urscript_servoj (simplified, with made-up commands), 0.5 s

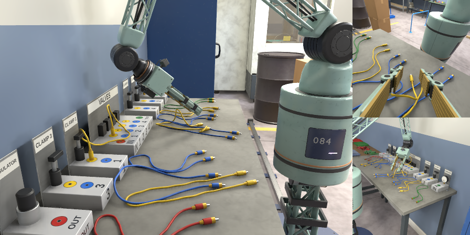R joints 75 50 110 -16 71 -8, 70 -492 933, -44 65 -63, 82 57 1, 53. Torso joints 155. Camera 1160 -371 1249, -94 -16 -31, -17 99 -1
servoj([1.3120, 0.8674, 1.9112, -0.2764, 1.2408, -0.1359])
rq_move(179)
set_torso([0.155])

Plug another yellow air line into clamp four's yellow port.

servoj([1.2889, 0.9136, 1.9074, -0.3109, 1.2584, -0.1192])
